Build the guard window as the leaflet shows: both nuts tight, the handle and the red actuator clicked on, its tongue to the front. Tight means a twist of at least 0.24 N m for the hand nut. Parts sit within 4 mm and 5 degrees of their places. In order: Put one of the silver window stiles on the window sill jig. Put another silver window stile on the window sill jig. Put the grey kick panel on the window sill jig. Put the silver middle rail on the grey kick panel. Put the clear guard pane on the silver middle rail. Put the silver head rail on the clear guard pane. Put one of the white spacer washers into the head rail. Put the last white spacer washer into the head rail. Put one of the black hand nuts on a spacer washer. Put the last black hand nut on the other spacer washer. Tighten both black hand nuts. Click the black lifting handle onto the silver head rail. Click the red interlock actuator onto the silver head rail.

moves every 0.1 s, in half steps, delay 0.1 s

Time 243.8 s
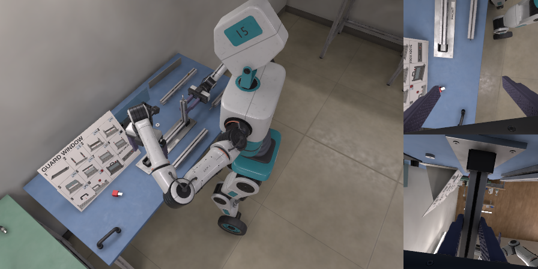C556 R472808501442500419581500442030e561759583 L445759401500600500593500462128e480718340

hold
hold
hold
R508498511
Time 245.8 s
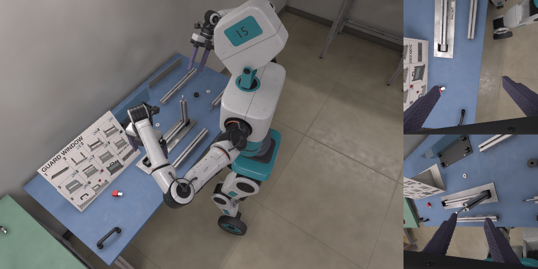C556 R493758533471587461575546547056e581713586 L445759401500600500593500462128e480718340

R560502601552448488500
R566506607548446483500
R567504611544446479500e506492497
R560502601534454480500e510498499
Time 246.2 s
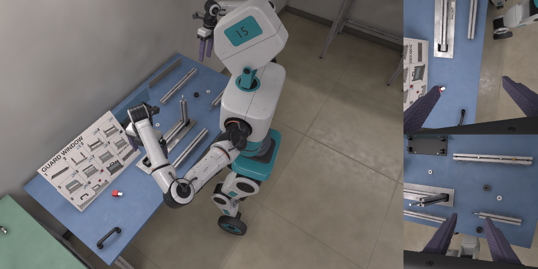C556 R508758559493599492548510587056e581711585 L445759401500600500593500462128e480718340

R549502581526466483500e511504500
R529504547514480489500
R510502516
hold
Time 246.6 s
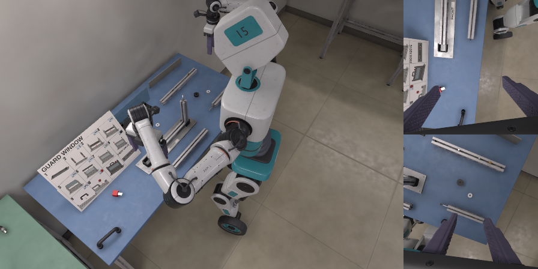C556 R513759568499600500538500593056e583712585 L445759401500600500593500462128e480718340

hold
hold
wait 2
R499500499500494500500
R494500497500484500500
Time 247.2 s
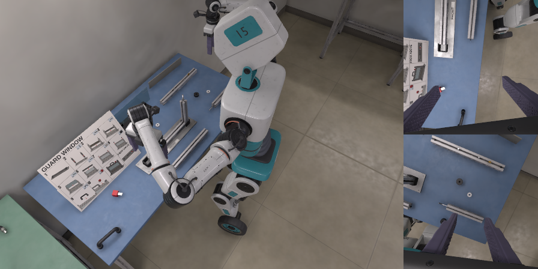C556 R513759568500600500536500593056e583712585 L445759401500600500593500462128e480718340

R489498494500474500500
R482498493500464500500
R479498490500456500500
R475498489500448500500e476480496
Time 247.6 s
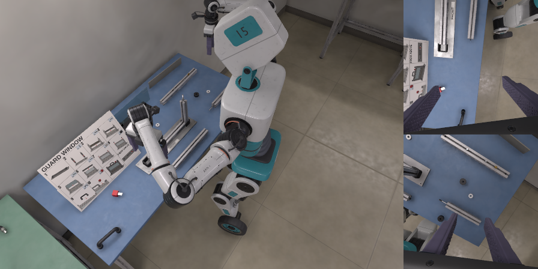C556 R510758567500600500515500599056e579710585 L445759401500600500593500462128e480718340

R470498484500440500500e473474493
R469498483500434500500e470478493
R468500481500432500500e469482494
R466502480500432500500e468482493
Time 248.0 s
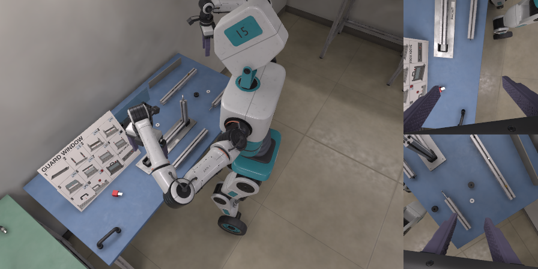C556 R503758563500600500468500595056e573705584 L445759401500600500593500462128e480718340

R466502480500432500500e469482491
R469502480500436500500e469484491
R473502481499442501500e473486493
R475502483499448501500e477490494
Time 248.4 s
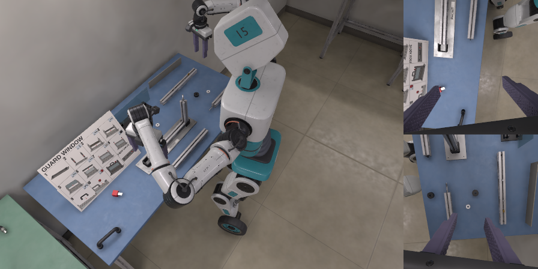C556 R496758558500600501426500567056e566701582 L445759401500600500593500462128e480718340

R479502484500456500500e479492493
R485502487500466500500e484492493
R490502493500476500500
R494500497499488501500
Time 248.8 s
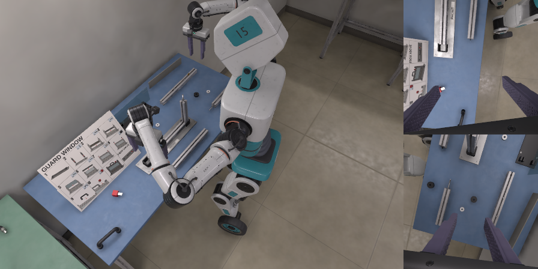C556 R492759555500600500408500539056e562700580 L445759401500600500593500462128e480718340

hold
R500500500500500500500
hold
hold
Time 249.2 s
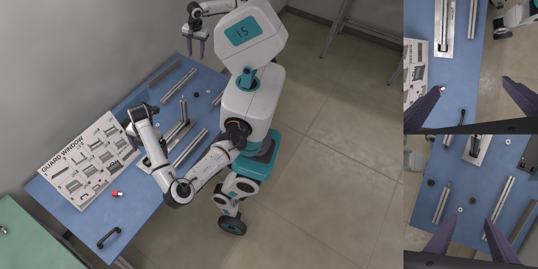C556 R491759555500600500407500538056e562700580 L445759401500600500593500462128e480718340

R518534499507504496500
R538572496516506490500
R551594498521508485500
R558604499528510480500e472504497
